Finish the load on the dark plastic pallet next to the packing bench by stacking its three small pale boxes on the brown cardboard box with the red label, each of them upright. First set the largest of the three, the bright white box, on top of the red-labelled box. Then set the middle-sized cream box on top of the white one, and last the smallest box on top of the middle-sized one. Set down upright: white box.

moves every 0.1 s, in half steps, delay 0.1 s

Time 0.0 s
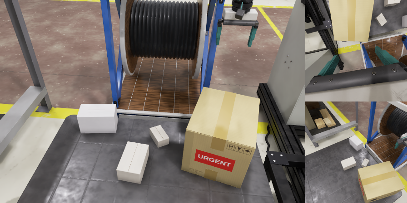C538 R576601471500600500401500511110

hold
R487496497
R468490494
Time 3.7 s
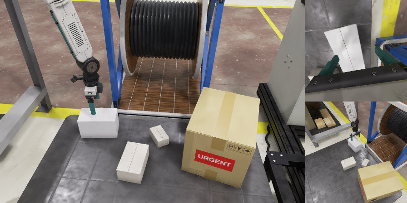C538 R429687485500600500499500600110

R501500497
R505500484
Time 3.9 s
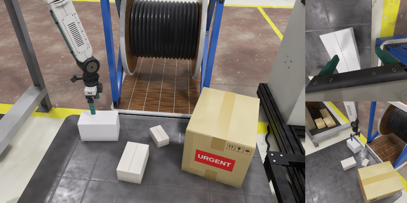C538 R429687484500600500499500600110

R510500470
R509500461
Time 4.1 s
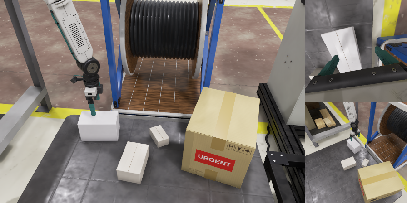C538 R430687482500600500499500600110

R511500461
R510500470
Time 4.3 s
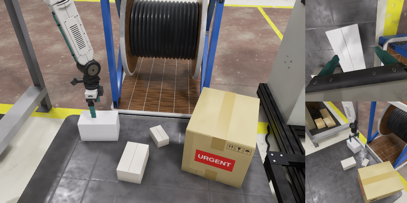C538 R431687476500600500499500600110

R506500481
R503500489
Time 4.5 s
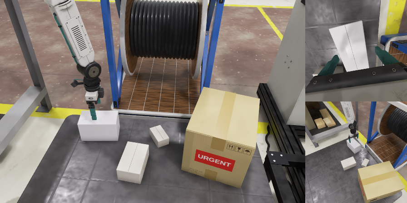C538 R432687474500600501499499600110

hold
hold
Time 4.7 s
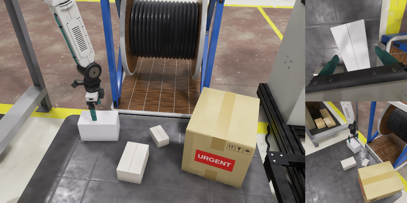C538 R432687474500600500499500600110

hold
R504506491500502500500
R509516482
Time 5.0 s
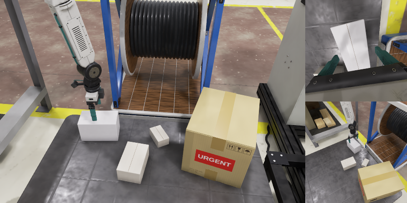C538 R433688473500600500500500600110

R508526485500502500500
R504534494
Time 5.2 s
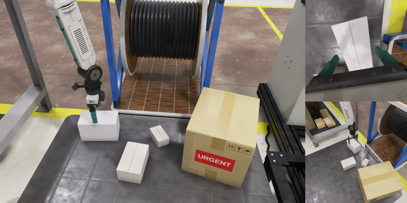C538 R433690471500600500500500600110

R502540499
R500542500
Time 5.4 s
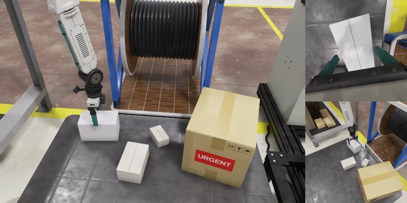C538 R434694471500600501501499600110

R500540500
R500538500
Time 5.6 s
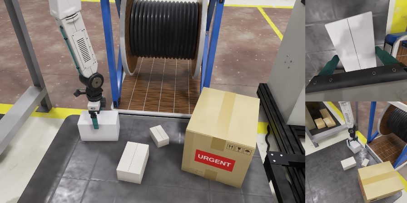C538 R434699471500600501501499600110

R500532500
R500526500
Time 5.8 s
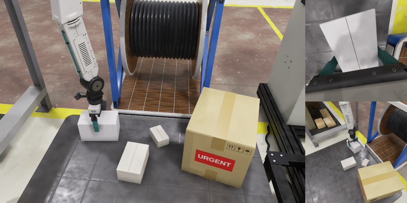C538 R434703471500600501501499600110

R500516500
hold
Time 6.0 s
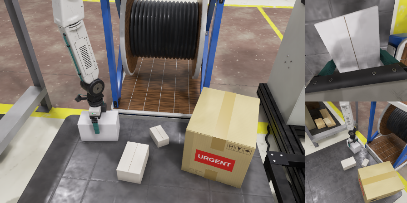C538 R434706471500600501501499600110

hold
hold
R500500500500500500497
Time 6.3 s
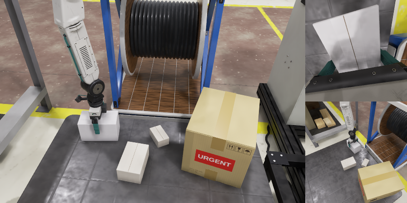C538 R434706471500600500501500600110

hold
hold
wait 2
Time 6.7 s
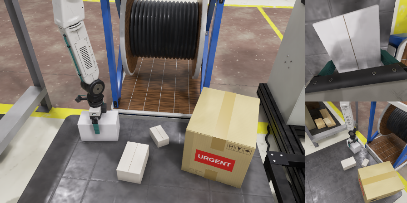C538 R434706471500600500501500600107

R500500500500500500497
hold
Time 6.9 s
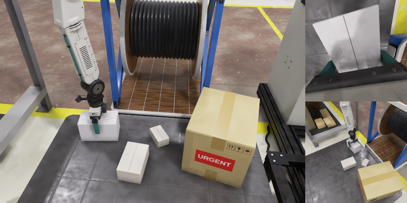C538 R434706471500600500501500600104

R500498500500500500497
hold
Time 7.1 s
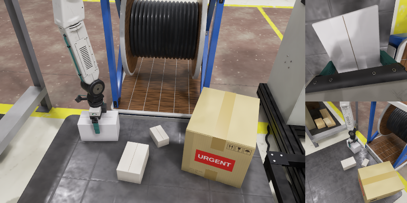C538 R434706471500600500501500600101

R500500500500500500497
hold
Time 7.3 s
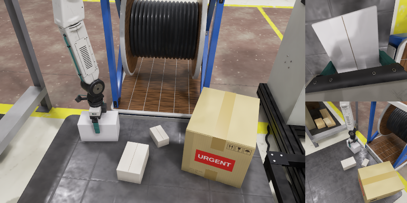C538 R434706471500600500501500600100

R500500500500500500497
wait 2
R500486500
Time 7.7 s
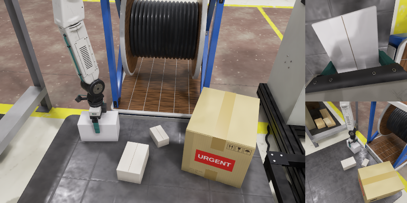C538 R434706471500600500501500600099

R500464500
R500434500
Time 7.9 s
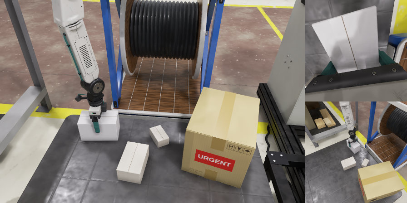C538 R434704471500600500501500600099

R500408500
R499400498500500500497
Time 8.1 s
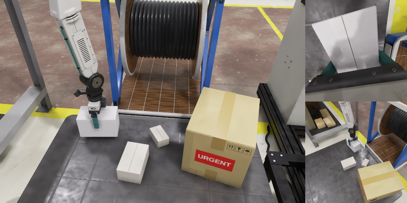C538 R434692471500600500501500600099

R499408498
R500434500
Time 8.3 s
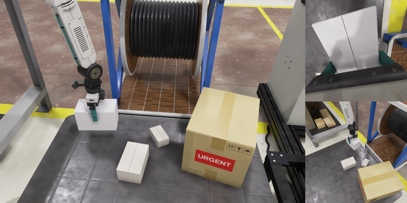C538 R434684471500600500501500600099

R500470500
hold
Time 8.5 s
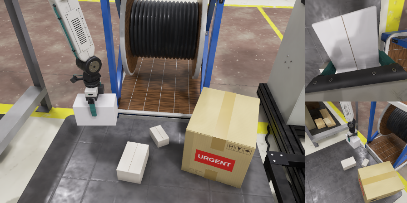C538 R434678471500600500501500600099

R500498500
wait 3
R518484495
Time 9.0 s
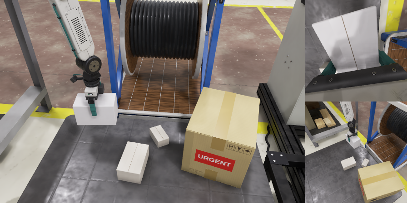C538 R434678471500600500501500600099

R540470491500498500500
R562456486500494500500
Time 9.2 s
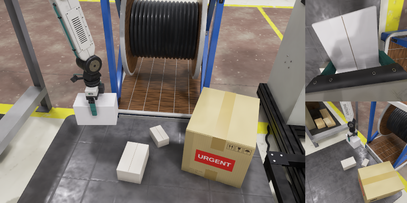C538 R435677471500600500501500600099

R578448485500490500500
R584446479500484500500
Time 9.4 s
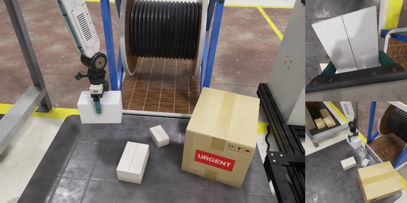C538 R442673469500600500499500600099

R587446478499480498500
R588446479499476498500
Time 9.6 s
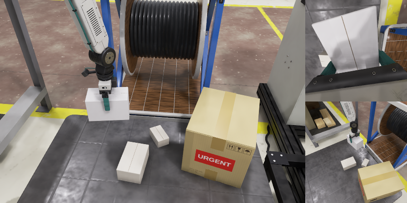C538 R451667467500600500493500600099

R588444479500474500500
R588446479500472500500
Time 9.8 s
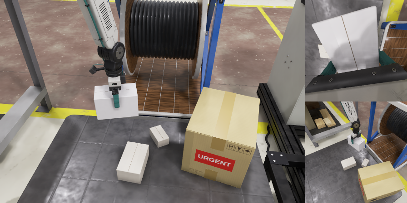C538 R464659464500600500481500598099

R588448479500472500500
R590450479500472500500
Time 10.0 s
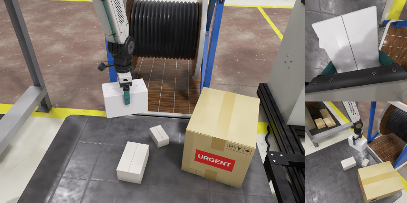C538 R474653462500600500471500596099

R592452478502470499500
R595454478501470497500
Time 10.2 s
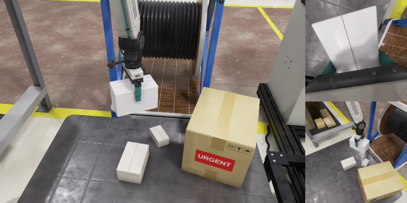C538 R481649460499600500463500593099

R596456478499472498500
R596456478500472500500
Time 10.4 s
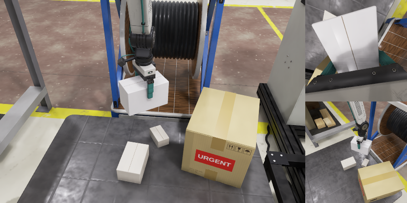C538 R492644457500600500453500588099

R594456477500472500500
R594460477499470498500
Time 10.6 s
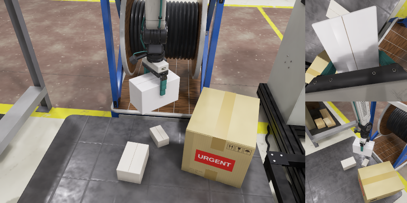C538 R506638454499600500441499581099

R595464476499470498500
R600466476500472500500
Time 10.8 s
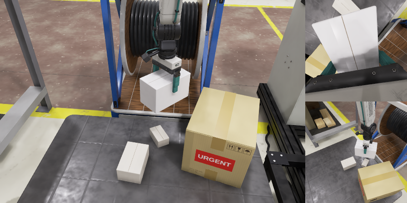C538 R516634452500600500432500573099

R602470475500472500500
R602478475500470500500
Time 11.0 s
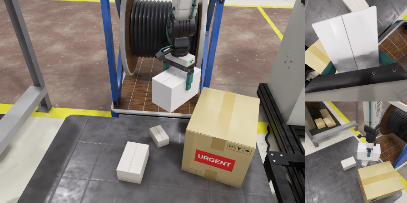C538 R525631450500600500426500568099

R601486473500472500500
R601490473499474498500
